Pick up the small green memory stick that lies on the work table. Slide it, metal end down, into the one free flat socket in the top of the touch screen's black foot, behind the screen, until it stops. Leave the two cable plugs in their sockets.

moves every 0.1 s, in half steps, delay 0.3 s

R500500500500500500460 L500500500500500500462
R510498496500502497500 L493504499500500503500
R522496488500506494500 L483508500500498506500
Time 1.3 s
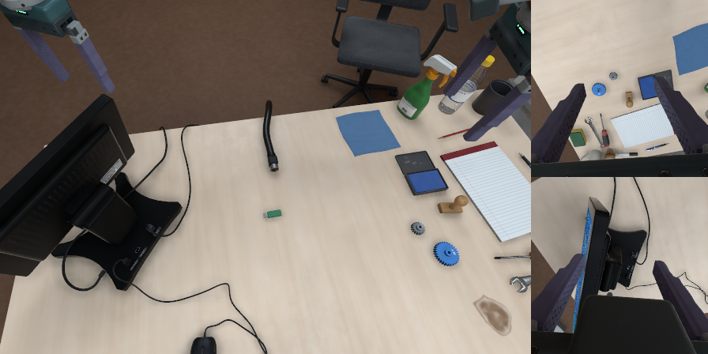C561 R425590344501600499596499471080e384524383 L578580322499600499499501600080e583520378

R548490476498514490500 L460518501499496513500
R574484463497522483500 L438526502498496520500
R599480448495528476500 L418536502498494526500
R613478439495532473500e570570453 L410540502498492528500
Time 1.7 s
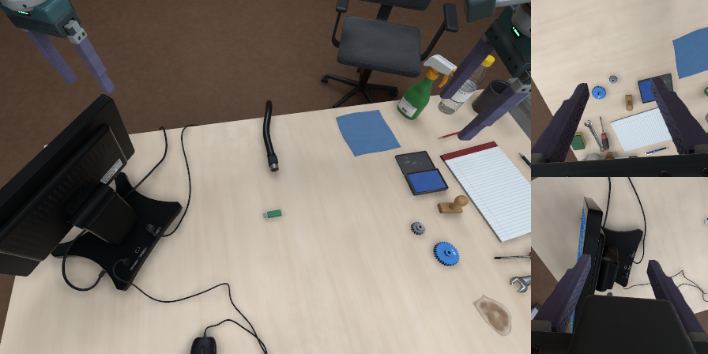C561 R431588341505600498593494465052e386528381 L572582322493600499497501600059e583521378

R619474436495532470500e578564450 L404544502498492531500
R623472435495534470500e584554450 L401544502497492533500
R619474436495534470500e582542454 L401542502497492533500
R620472435495536470500e585532460 L401540502497492533500
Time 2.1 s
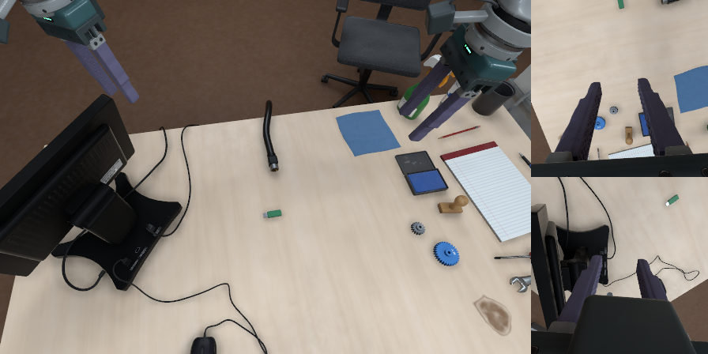C561 R451584331521598493583479449040e400541372 L557589322476597497493502600042e580527379

R617472435492536470500e584526467 L401542502497494533500
R620472432492536470500 L402542501497494533500
R619474433495534470500 L408538501498492531500
R619472433495534470500 L415534502498492528500
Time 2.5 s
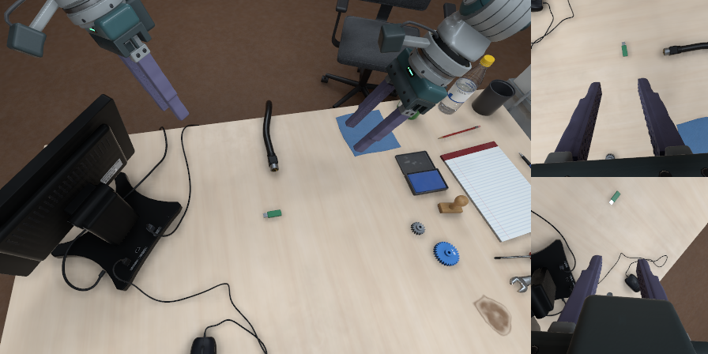C561 R478578316538591482560461430040e417548363 L534599323453588493487501599042e575535380

R612474438494534472500 L432528502498494523500
R600476441492532473500 L455520501498496514500
R579480451494526478500 L476510499497498509500
R553488468495518485500
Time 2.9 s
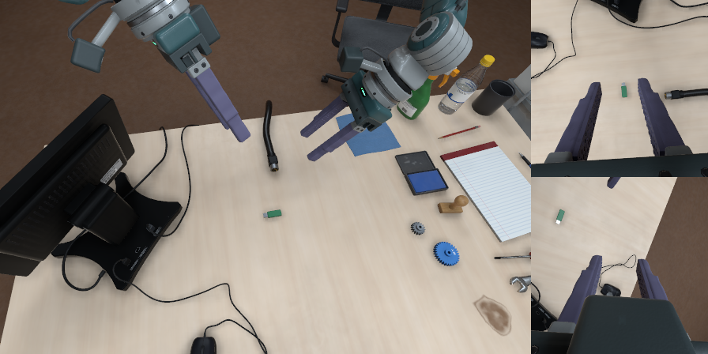C561 R501573304549581469534449421040e435549357 L518606323439578489482500598042e568543381

R528494482497510492500
L500500500
hold
R499502499
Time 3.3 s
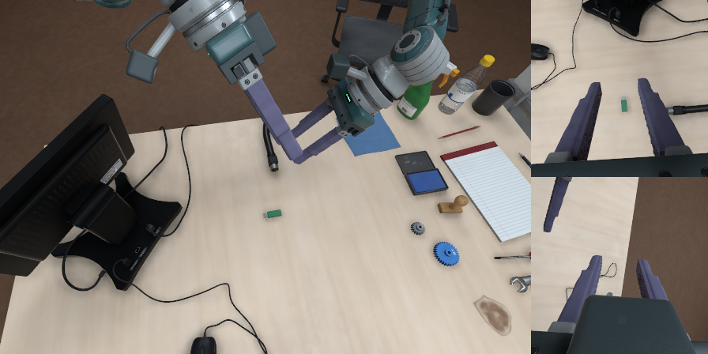C561 R511570298553576462521445419040e444548356 L516606323437576488481500598042e566544382

hold
hold
Re507502507
Re514506511
hold
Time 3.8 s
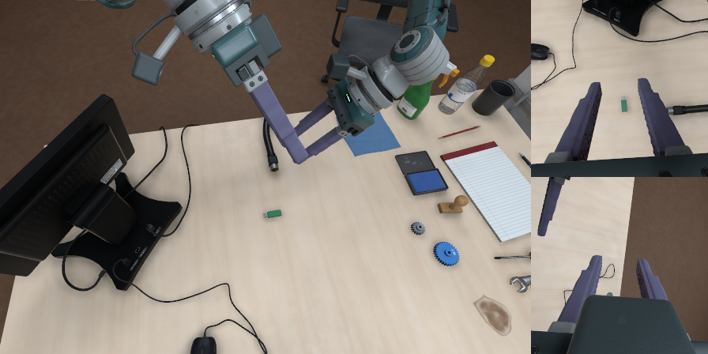C561 R512570297553576461520445419040e444548356 L516607323437577488481500598042e566544382

hold
Re507502504
hold
hold
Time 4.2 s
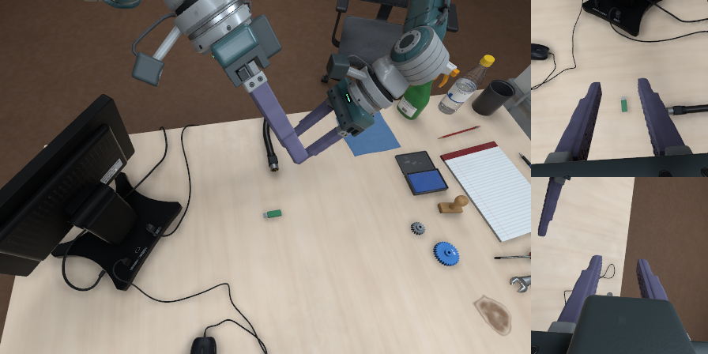C561 R511570297553576461520445419040e446549357 L516607323437577488481500598042e566544382

hold
hold
R500506500 L500504500
R500514500e500514500 L500514500e503510497
R499524501e500526500 L500524500e504522498
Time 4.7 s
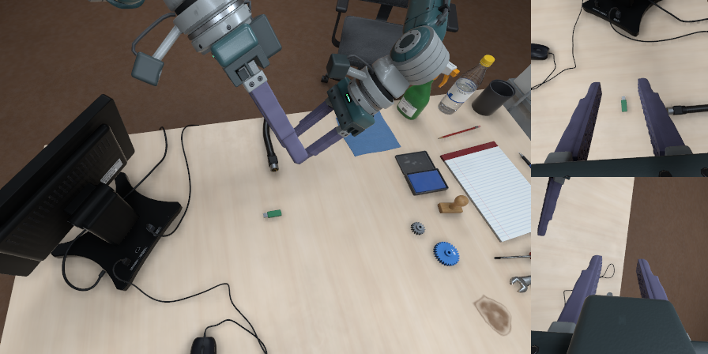C561 R512570297553576461520445419040e447549358 L516606323437577488481500598042e566544382

R499534501e501536499 L500534500e503534500
R500540500e500540500 L500540500e500540500
R500550500e500544500 L500550500e497546500
R500556500e497548503 L500556500e493548499
